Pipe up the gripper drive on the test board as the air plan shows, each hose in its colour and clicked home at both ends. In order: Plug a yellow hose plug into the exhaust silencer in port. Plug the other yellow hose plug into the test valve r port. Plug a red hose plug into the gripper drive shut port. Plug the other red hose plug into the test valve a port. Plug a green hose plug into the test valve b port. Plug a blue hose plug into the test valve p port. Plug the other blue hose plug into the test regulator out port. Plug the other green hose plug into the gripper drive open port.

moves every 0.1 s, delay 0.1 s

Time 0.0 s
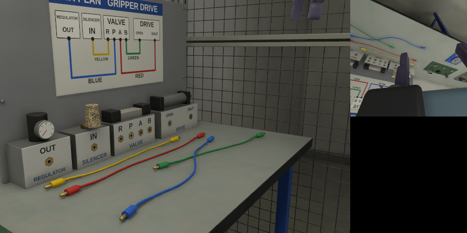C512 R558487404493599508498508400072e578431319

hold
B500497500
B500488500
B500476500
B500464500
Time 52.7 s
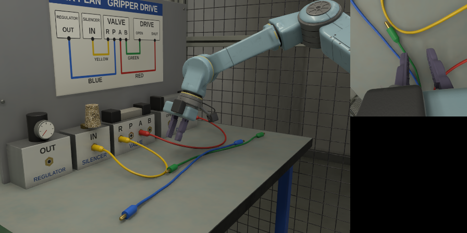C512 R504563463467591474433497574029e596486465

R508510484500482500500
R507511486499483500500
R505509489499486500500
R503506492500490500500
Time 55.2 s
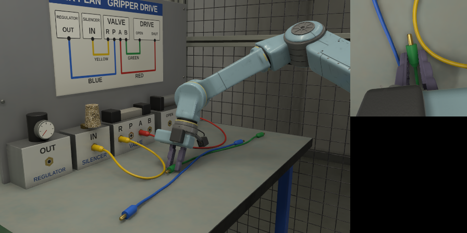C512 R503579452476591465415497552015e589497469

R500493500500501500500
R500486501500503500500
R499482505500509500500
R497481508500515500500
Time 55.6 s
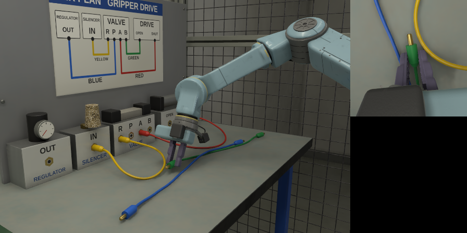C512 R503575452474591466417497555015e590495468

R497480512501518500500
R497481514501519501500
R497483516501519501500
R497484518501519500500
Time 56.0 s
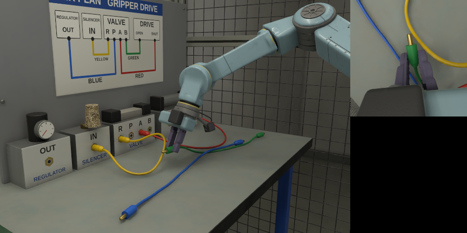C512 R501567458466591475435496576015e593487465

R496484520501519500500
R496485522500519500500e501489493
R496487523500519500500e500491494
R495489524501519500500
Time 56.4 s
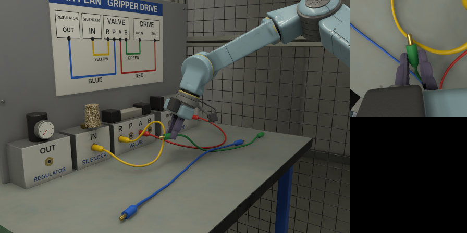C512 R500560467460591486459496591015e594480461

R495490524501519500500
R495491525501519500500
R496491526501519500500
R495492526501519500500
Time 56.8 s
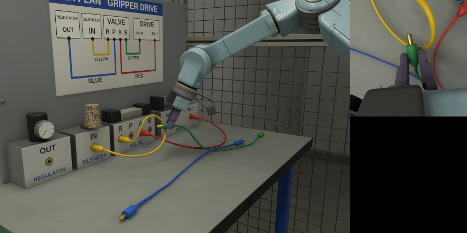C512 R498556478458591499487495599015e592476458

R494494527501519500500
R494496526501519500500
R494497524501519500500
R494498524501519500500
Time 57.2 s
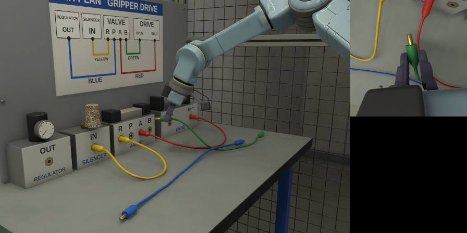C512 R495554489460591511515494599015e586474455

R493499523501519500500
R493501522501519500500
R493502520501519500500
R493503517500518500500
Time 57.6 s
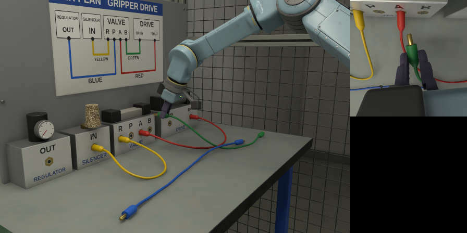C512 R492554499465591523543494590015e579475452

R494502512500513500500
R496502508501508500500
R499501504501504500500
hold
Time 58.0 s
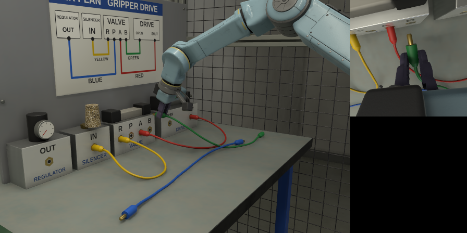C512 R490555504469590529558493581015e572478450

hold
R501507500
R501516501499501499500
R501525503
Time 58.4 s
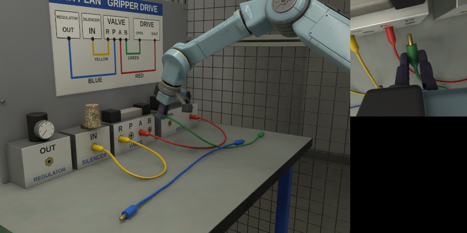C512 R491557504470591529558493581015e572478449

R500529504e497517509
R498525505
R495518506
R493509505
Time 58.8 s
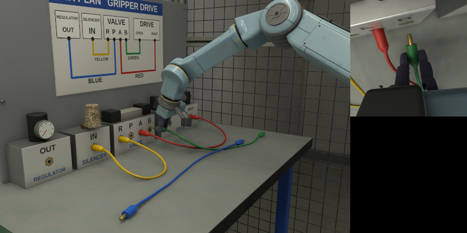C512 R490568506470591529559493581015e570485453

R493503505
R493500505
R493499505
R492500505499500500500
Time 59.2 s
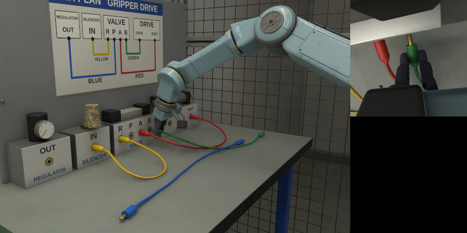C512 R487569508470591529559493581015e567490454

R491500507
R489500508
R490500508
R490501507
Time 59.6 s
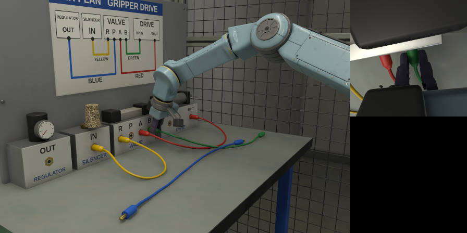C512 R484569510471592528559494580015e564494454

hold
R497500502
R501500500
R501500499
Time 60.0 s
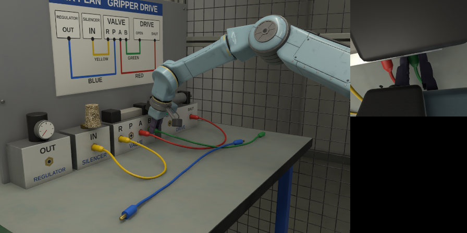C512 R484569510471592528559494581015e563495454

hold
hold
R501500499500500500513
hold
hold
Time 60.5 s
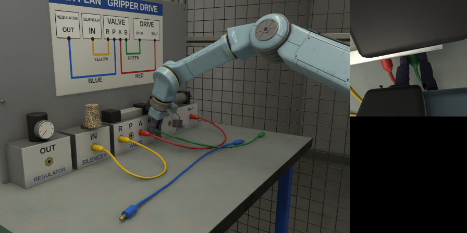C512 R484569510470591529559494581016e564494454

hold
R501496499
R503489495
R504485494500504500500
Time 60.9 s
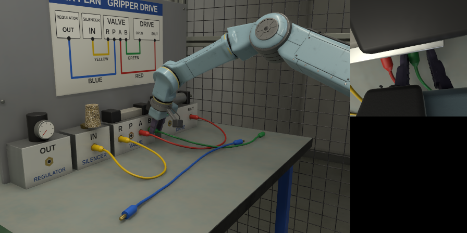C512 R484569510470591528559494581028e564493454

R506487495500510500500
R508490497499515500500
R511490498499517500500
R514491498500518501500
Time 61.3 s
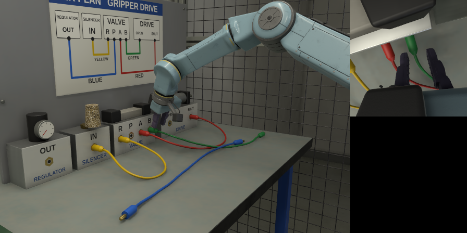C512 R487563508474591532569494572028e565487450

R516492498500519501500
R518493498499519500500
R520495500499518500500
R522496500500518501500
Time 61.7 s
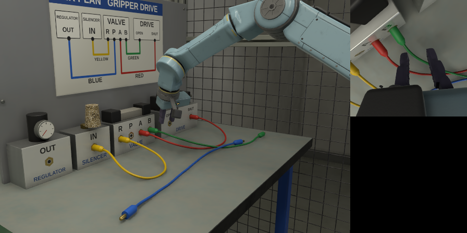C512 R494560507483591537586496550028e564480445

R524497500500519501500e505487493
R525498500500518500500
R527499501500518500500
R527500500500518501500
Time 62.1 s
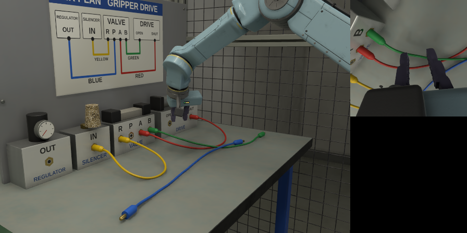C512 R504558507492591540597497525028e566474442

R527501500500518501500
R528502501500519501500
R528503501500519500500
R529504502500519500500
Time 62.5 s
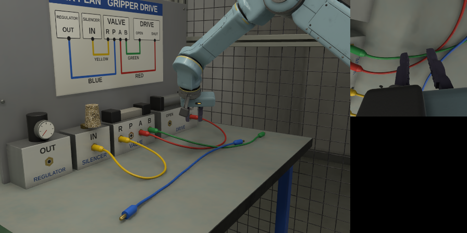C512 R516559507502591541600499497028e568470439

R529505502500518501500
R529506502500518501500
R528506502500519500500
R525507501501519500500
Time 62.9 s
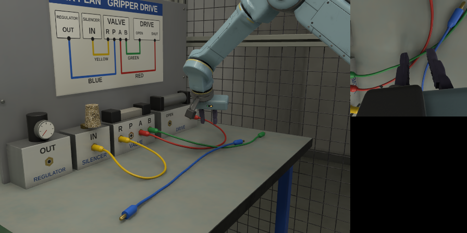C512 R528561508512591539595500469028e569468438

R525508502501518501500
R524508502501518501500e503502505
R523508502500519500500
R521509502500518500500
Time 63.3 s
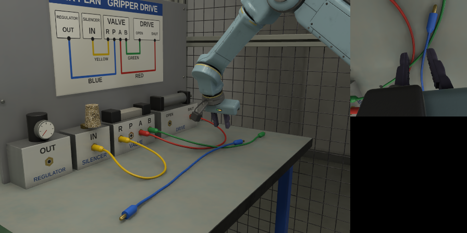C512 R539564509522591535583502444028e569468438

R518509502501517501500
R514509502501515501500
R509506502500511500500
R505503501500506500500
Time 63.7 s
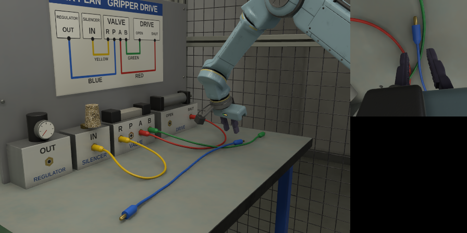C512 R547568510529591529566503425028e569471440

hold
hold
hold
R503504503499500501495
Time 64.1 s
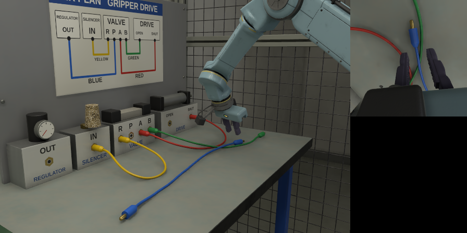C512 R549568510531591528562503421028e568471441

R507509505498500503500
R509515507497500503500
R507518506498499502500
R504516505
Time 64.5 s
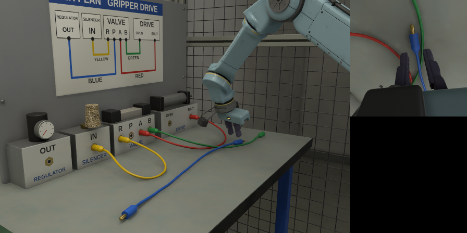C512 R551572512528593525561503421023e571473444

R503512504
R499505505
R496501506
R495500506
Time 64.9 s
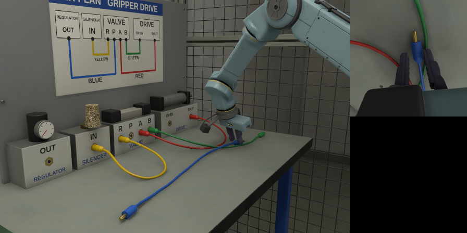C512 R552577514527593525562503422024e570476447

R496501505
R497503503
R499505501500500500477
R501504499
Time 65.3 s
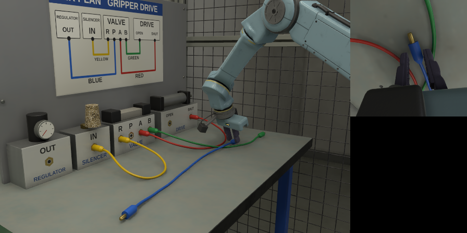C512 R550578516527593525562503422024e570479448

R502502498
R501500498
hold
hold
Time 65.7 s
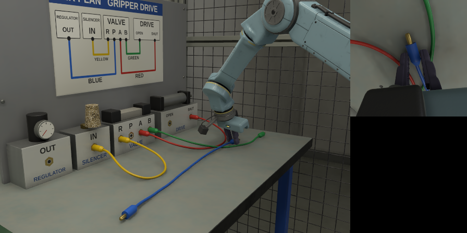C512 R551579516527593525562503422016e569479448

hold
hold
hold
R500493499
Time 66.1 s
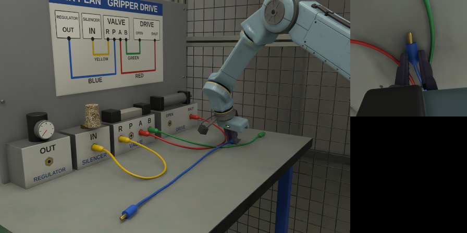C512 R551579515527593525562503422015e569479448

R498487497500498500500
R494483491500492500500
R490483484499486500500
R487483480500483500500
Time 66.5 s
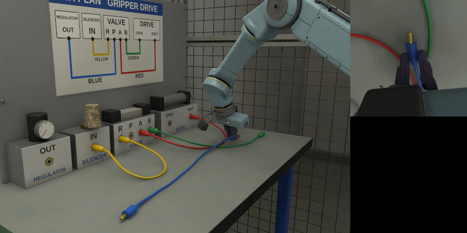C512 R550574514526593526566503425015e570475446

R485484479500482499500
R483484478499482499500e506481485
R482484477499482500500e507482486
R482486478500482500500e506484485
